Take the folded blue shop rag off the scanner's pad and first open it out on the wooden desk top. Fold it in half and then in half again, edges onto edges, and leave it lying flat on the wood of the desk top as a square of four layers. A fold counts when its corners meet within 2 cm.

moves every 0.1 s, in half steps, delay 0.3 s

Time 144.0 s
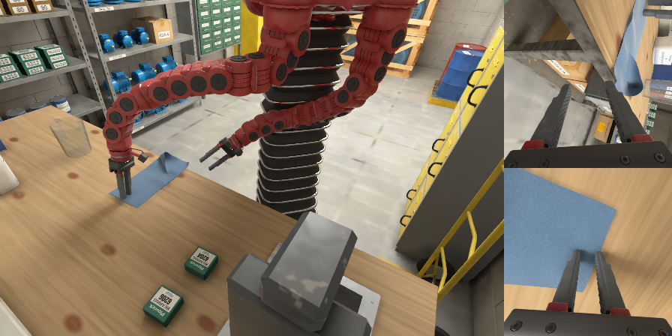C538 R391669423494597476476475406021e437575444 L454673477421556475447417483050e556629510

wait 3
R502492502
R503484507498500500500
R510470518497498493500
R519456533494496485500
R536456556494494473500
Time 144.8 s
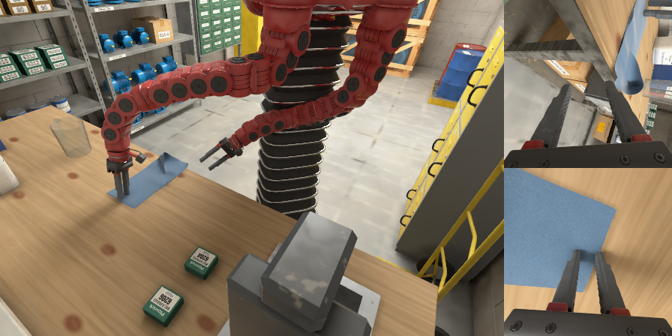C538 R390669423493597476473475407021e437576444 L454673477421556475447417483050e556629510

R551464578493492465500
R563482596494492459500
R570498603494492457500
R565510594494492459500
R559520581495492463500
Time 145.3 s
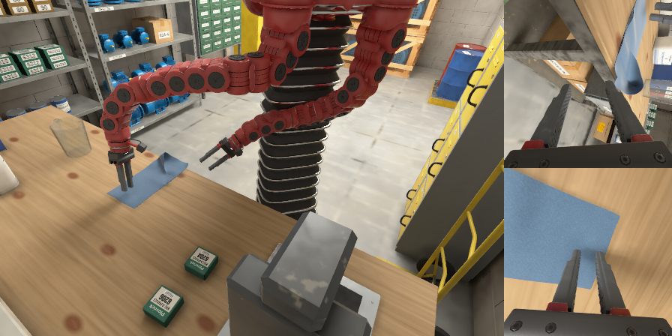C538 R394663429503596473473475407021e435573450 L454673477421556475447417483050e556629510

R555526569495492465500
R550524562494494471500e470540583
R552520560495496477500e470506568
R550508562496498485500e476464553
R550500562e484448540
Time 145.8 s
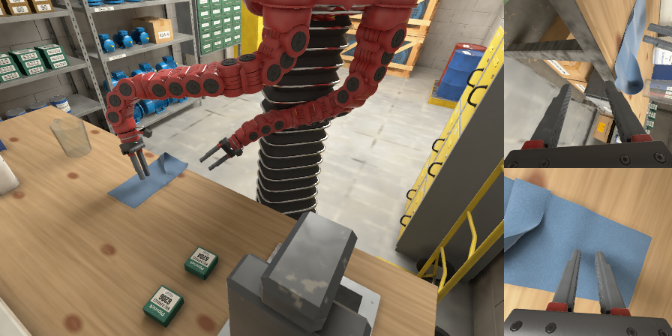C538 R404665446528592471472479406021e430581465 L454673477421556475447417483050e556629510

R550492560e493446531
R551480552e504440529 L502498500e498498500
R560472547e510436530 Le498500500
R562468543e520434529
R567472542e528452528
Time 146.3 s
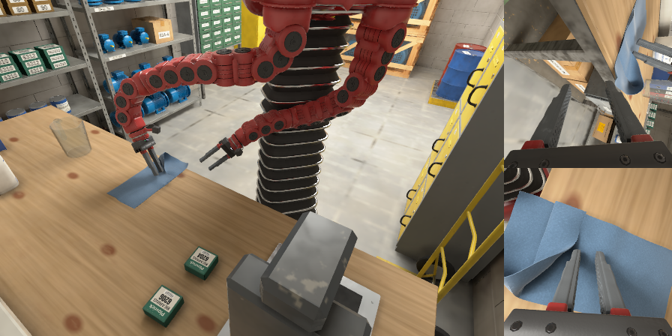C538 R413668457537588470471480406021e426576476 L454673477421556475447417483050e556629510

R565482542e535472525
R560496543e538496520
R555506550500500498500e537506525
R549508555493498495500 L502498502
R543504563485498492500
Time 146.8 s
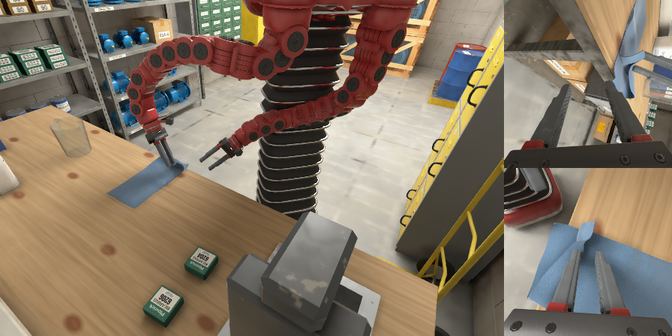C538 R424664465537588469471479406021e430564482 L454673477421556475447417483050e556629510

R533494567475500492500
R522484570468502499503
R511478566462506509500
R501474563459508516500
R495478548467508516500
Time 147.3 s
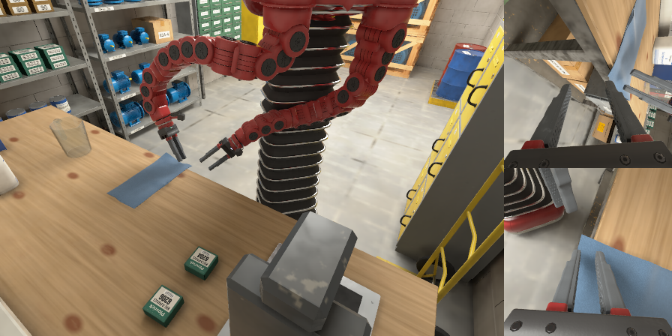C538 R433665475540585465471475408021e435567490 L454673477421556475447417483050e556629510

R495484532
R500492512489502505500
hold
L502498498
hold
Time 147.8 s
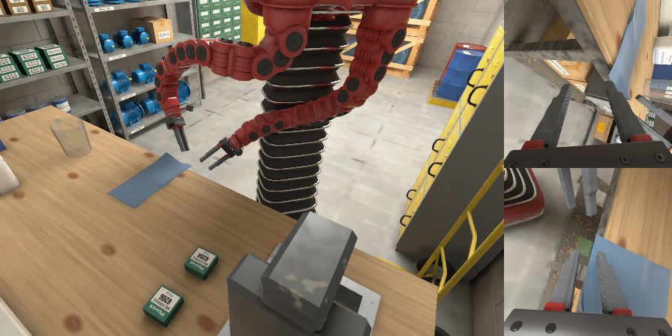C538 R434661486532577445470453417024e439570507 L454673478421556475447417483050e556629510

hold
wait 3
R504498499
R505498497
hold
R502498498
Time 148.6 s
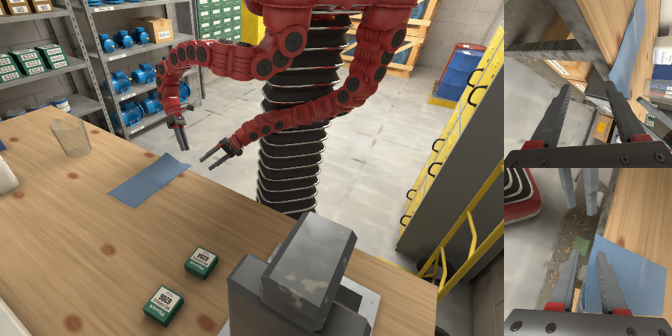C538 R434661487532576444470452418024e440571508 L454673477421556475447417483050e556629510

hold
hold
R493504505495502507507 L498498500
R485508508490504515514 L496498497
R476512513482508524500 L492498497
R472512514478510529514 L492496497
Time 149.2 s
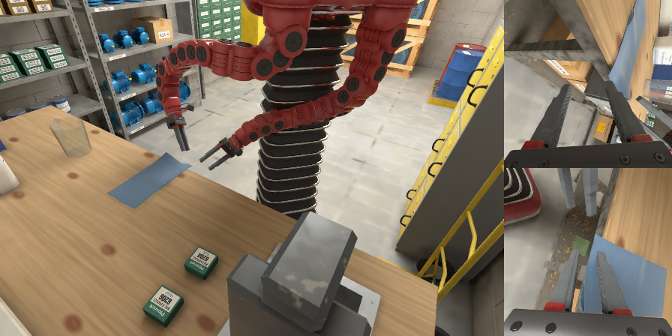C538 R434661486532576444470452418024e440571508 L454673477421556475447417483050e556629510

R469514516475512535500 L490496497500498498500
R467512516472514538507 L492494497
R467514516474516539500 L490496497
R467514516476516539506 L490496497
R470514512480516538500 L487496494502498500500
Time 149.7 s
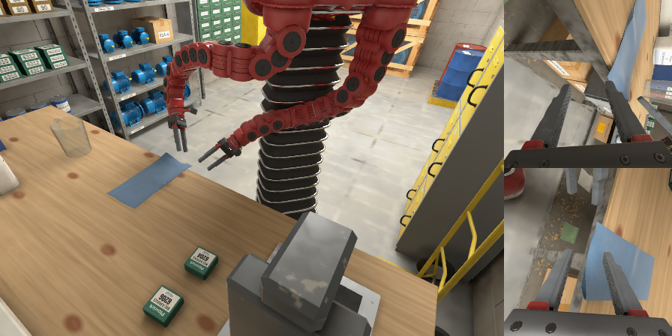C538 R429664488517573434475438426051e442574515 L453673477421556475446417483050e555629509

R469514508483514534500 L481496493
R470514500488512529500 L469496490
R471516492491510521500 L457496488500502498500
R474516482494506513500 L450496483
R479514475497504508503 L448494480
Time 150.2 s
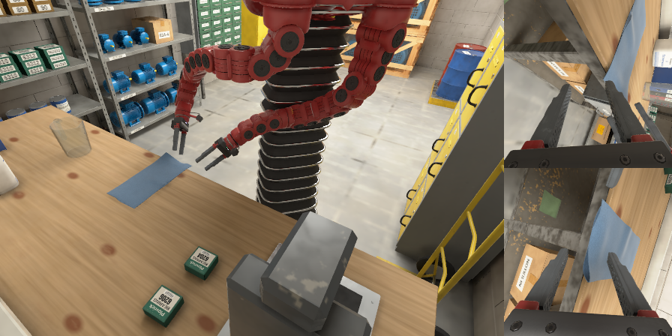C538 R422667490492563423486422438058e449583524 L449673476422557474446418482050e551628506

R484508471 L456496484
R488502470 L464492487
R490498470 L473496490
R492498469 L477496491
R495498467 L479496493
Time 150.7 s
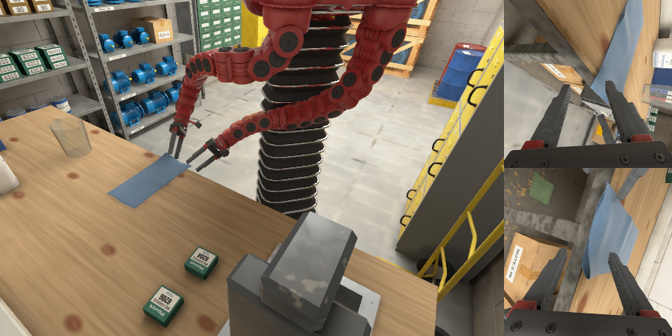C538 R418670487487560421489420441061e449587524 L441672473422557474446418482050e544625499

R497498467 L481496493
L487496494
R500496488
hold
hold
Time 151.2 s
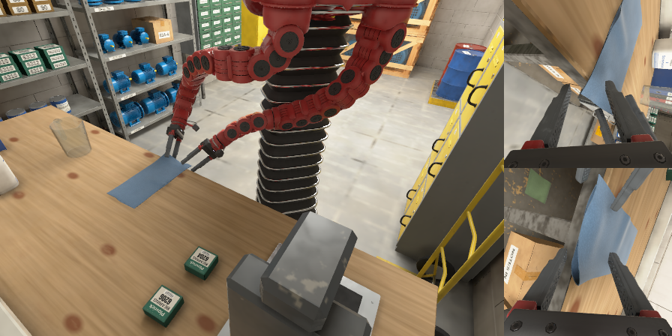C538 R416670481486560421489420441061e447586521 L436672471422557475445418482050e538623495

L502498500
hold
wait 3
R500498502
hold
hold
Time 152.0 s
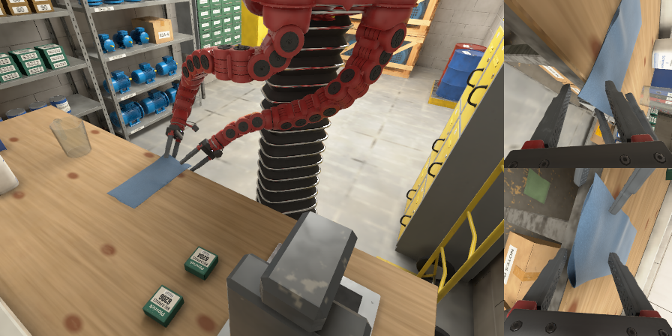C538 R416670480486560421489420441061e447585520 L435672471422558475445418482050e537622494

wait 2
R505496505500500500493 L504492503500500502493
R507496509 L506484503
R506496511 L510480503
R506498513500500502493 L512480504
R506500513500500502493 L514484502500500500493
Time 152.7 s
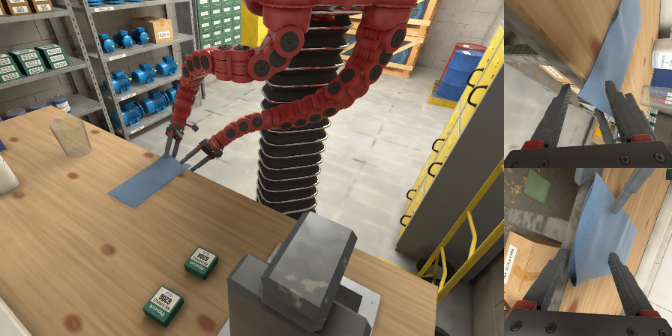C538 R416670480486560421489420441061e447585520 L435672471422557475445418482050e537622494

R506502513500500500493 L510486501
R504502513500500500493 L510490501500500500493
R505502511500500500493 L508496501
R503502507498500500493 L506498501500500500493
R503500505498500500493
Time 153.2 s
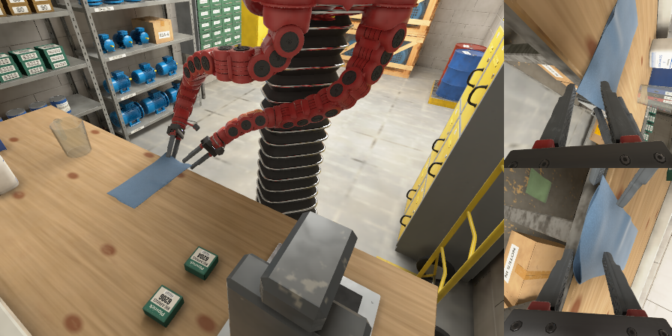C538 R417670482486560422490420440040e448586521 L437669472422557475446418482030e539622496

R504498503500500500493 L502498500500500500493
R502498500500500500493
R500498500500500500493 L502498500500500502494
R502498498500500500493
R502498500500500500493 L502498500500500500497
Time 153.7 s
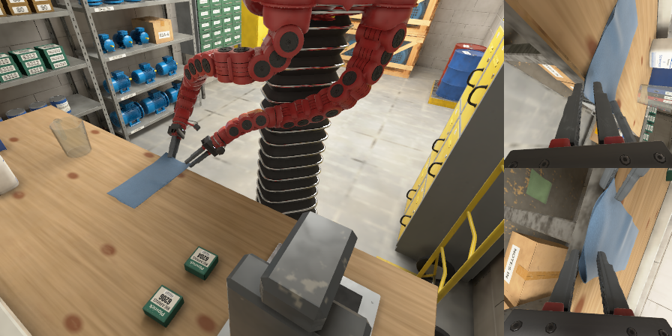C538 R417670484486560421489420441022e448587522 L438669472422557475445418482015e540622497

R502496500500500500494
R502498500500500500496 L504500501500500500497
R502498500500500500497
hold
hold
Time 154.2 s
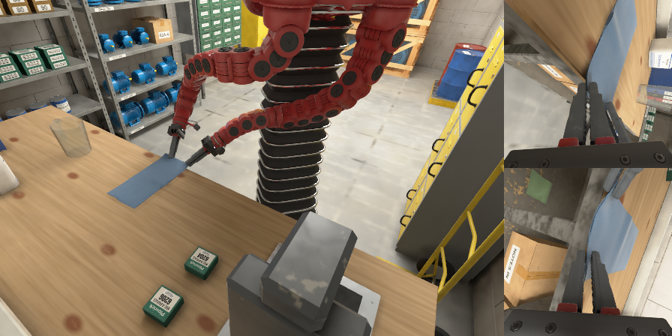C538 R417670484486560421489420441007e448587522 L437668472422557475446418482002e540622497

hold
R500500502502500500497 L502498500500498498504
R500500502502500500504
R500504502504500501504
R500504502 L500498500500500500500
hold
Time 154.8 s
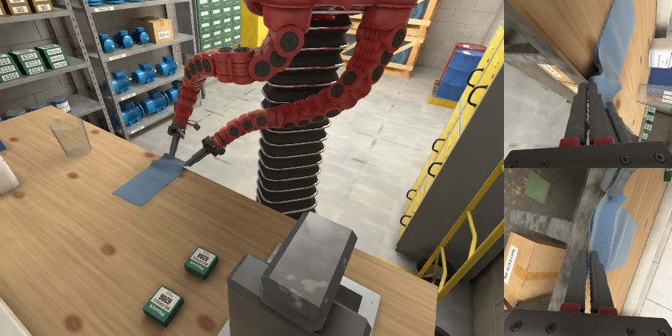C538 R417670483486559420489419442005e448587522 L438669472421557475446418482002e540622497

hold
L502498498
hold
hold
hold
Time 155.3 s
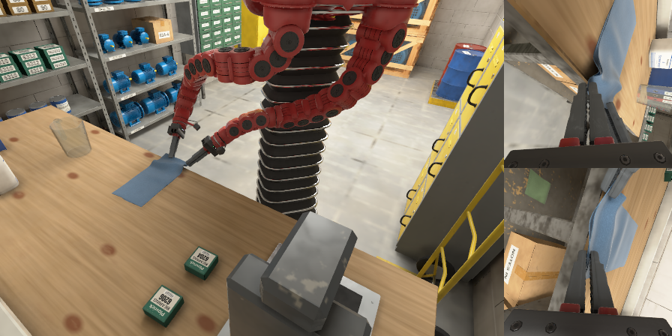C538 R417670483486559421490420442005e448587522 L438669472422557475446418482003e540622497

R500496502e501494496 L502492500e496492499
R500480502e501480496 L502478500e498480500
R500460502e500460498 L502458500e498458500
R500440502502502500504e500440498 L502438500e498440500
R502426500500502500504e500426500 L502424500e498430502
R502418500e500422500 L502418500e498426502
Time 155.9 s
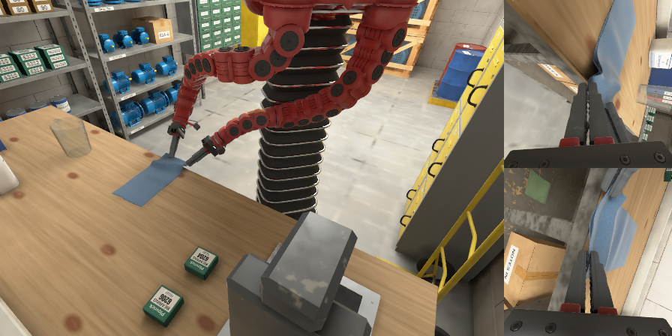C538 R417669483486559421489420441004e448587521 L438668472422557475446418482003e540621497

R504422501500500500500e500426500 L502422500e498428500
R504432501e498438500 L502434500e498432498
R502452500e498456498 L504452501e497444495
R502472500
hold
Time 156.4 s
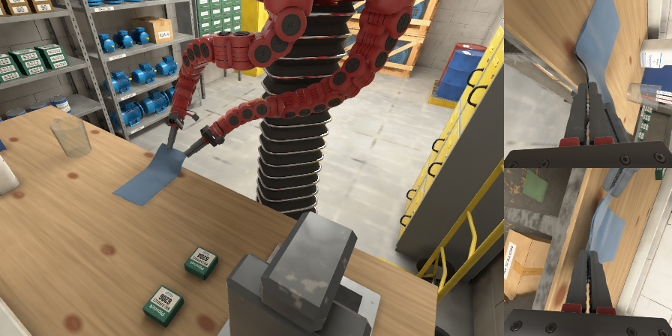C538 R417657484486560421489420441003e448573521 L437655472422557475446418482003e540610497

hold
hold
hold
L502496500
hold
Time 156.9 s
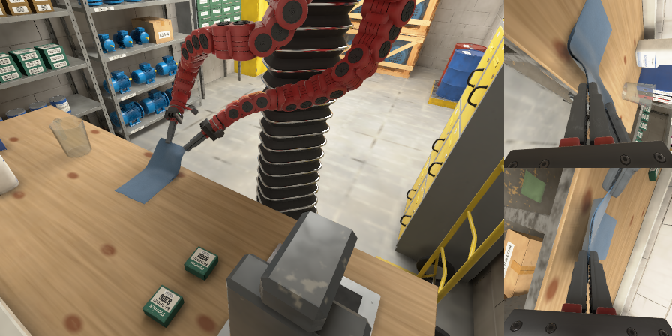C538 R417651484486560421489420441003e448568521 L438650472422557475446418482003e540603497

hold
L502498500
Le498514500
hold
Le500522498
hold
Le501518492
hold
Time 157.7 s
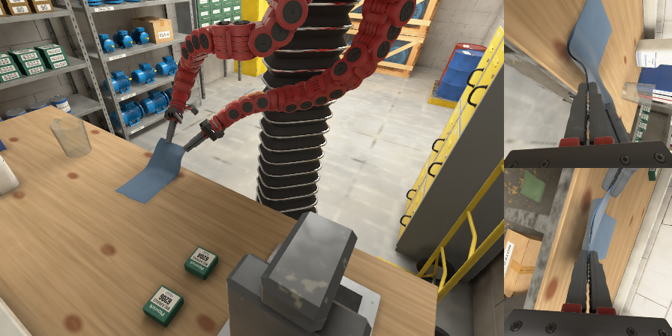C538 R417651484486560421489420441003e448568521 L437650472422557475446418482003e540604497

Le500512486
Le500506484
L502496502498500500500
Le499498482
hold
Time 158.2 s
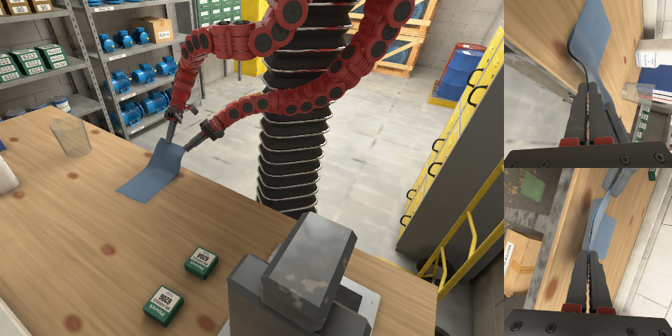C538 R417651484486560421489420441003e448568521 L438650472422557475446418482003e541607496

Le499492482
hold
R508490501498498502500 L508488501500498502500e504490486
R519468507492494503500 L521468509497494506500e521498495
R533446511484492502500 L536448517495492509500
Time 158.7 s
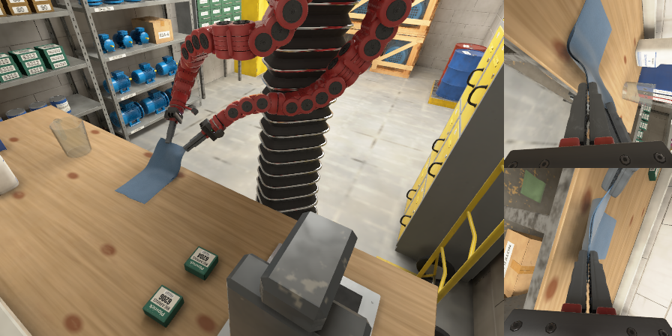C538 R417651484486560421489420441003e448568521 L438650472422557475446418482003e541607493

R542430514478488501500 L545432523492488513500
R548420515476486501500e516478543 L549422525492486515500
R550418517473484502500e512474560 L553422526491486517500
R552416518473484502500e510468570 L551420527493486517500
R550416519471484502500e510470570 L553420528493486517500
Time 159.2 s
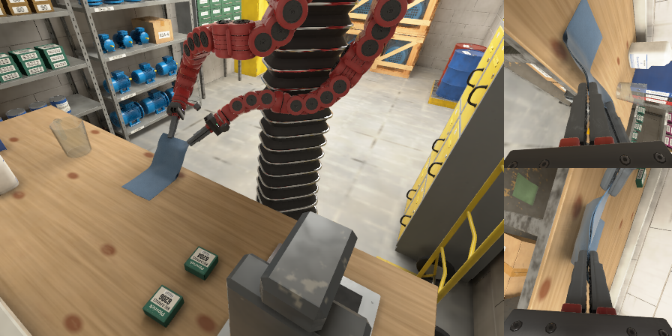C538 R421644485489554417492416446003e450566524 L442643474420553471450415482003e546608491

R552416520473484502500e513470563 L553420526493486517500
R554416518474484500500e515478553 L553420524491486517500
R552416516474484500500e514480540 L553420524491486517500
R550418515474484500500e510484540 L551422522492486515500e529502535
R542430514476486501500e509488538 L544434518494488513500e523500534
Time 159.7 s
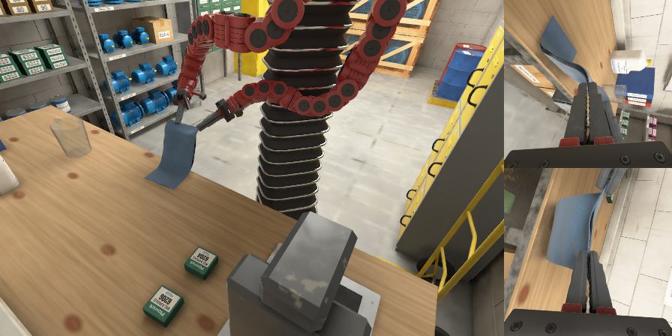C538 R430629488496540409498408460003e453560535 L452628480418543462460410482003e555609495

R531452510 L531452512497490510500
R517474509490494501500 L518474505
R510488501
hold
hold
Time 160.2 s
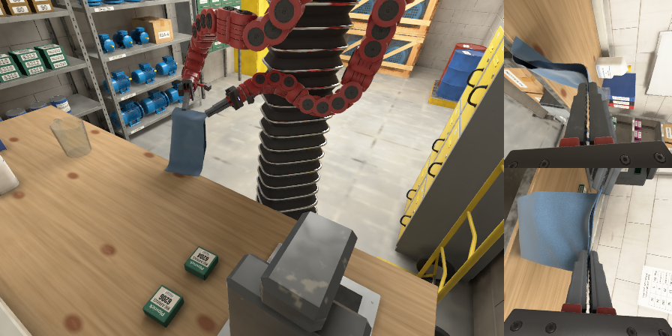C538 R437616491504527404501404473003e455555543 L460616484418535455469406484003e561610500

hold
hold
hold
hold
hold
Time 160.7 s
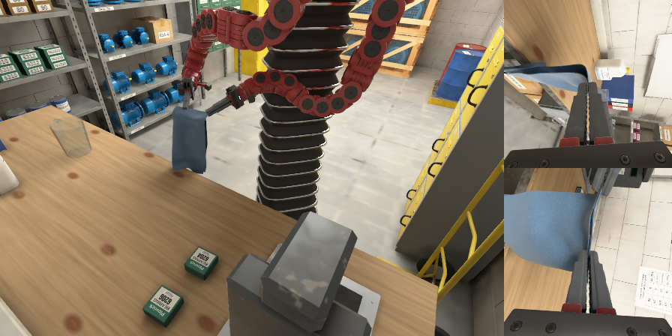C538 R438616491505526403501403474003e455556543 L460616484418534454470406484003e561610501

hold
hold
hold
hold
hold
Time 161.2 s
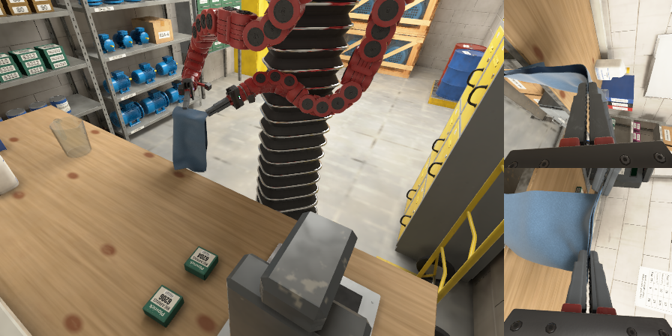C538 R438616491505526403501403474003e455556543 L460616484418534454470406484003e561610501

hold
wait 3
Le497490477
Le495484465
Le492476454
Le490472456
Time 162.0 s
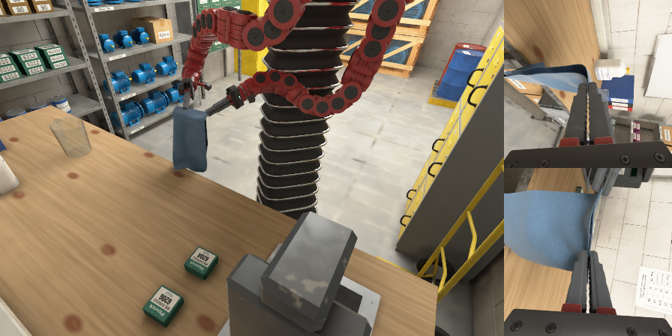C538 R438616491505526403501403474003e455556543 L461616484418534454470406484003e561610501

Le490470458
L502498500500500500500e489468462
Le489464464
R504496501 Le488464470
Le490460470
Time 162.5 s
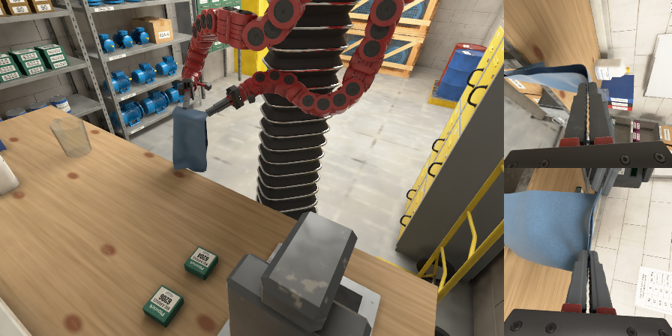C538 R438616491505526403501403474003e455556543 L461616484418534454470406484003e560606494

R511494508500502500500 L509494507500502500500
R521490521498506500500 L520490517500506500500
R533486535498508500500 L530488529500510500500
R540484544498510500500 L538486534500510500500
R544482545498510500500 L541484538500512500500
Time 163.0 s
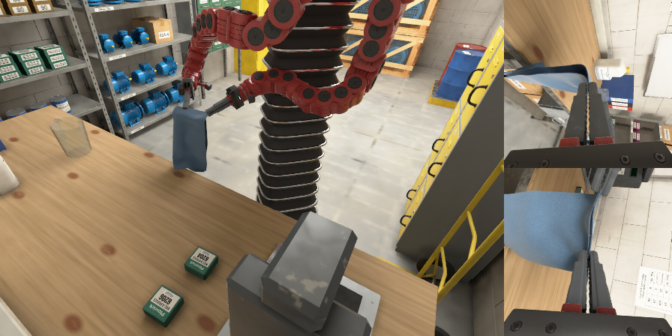C538 R438616491505526403501403474003e456555544 L461616484418534454470406484003e558600488

R544482545498510500500 L539482538502512500500e520486485
R535486537 L532486531e514480484
Le508484487
L511496510500504500500
R506496503
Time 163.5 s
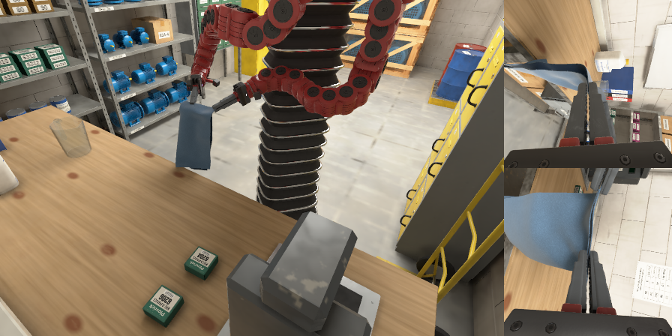C538 R445613498498525403500403475003e464553549 L467613490415534460469406486003e562598485

hold
hold
hold
hold
hold
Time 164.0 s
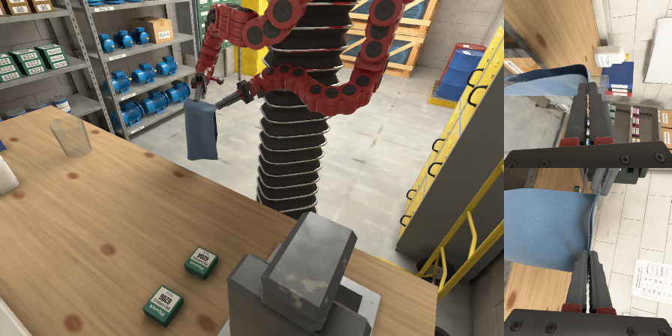C538 R447612501497525403499403475003e467553551 L469612492414535463468406486003e563596483

hold
hold
hold
hold
hold
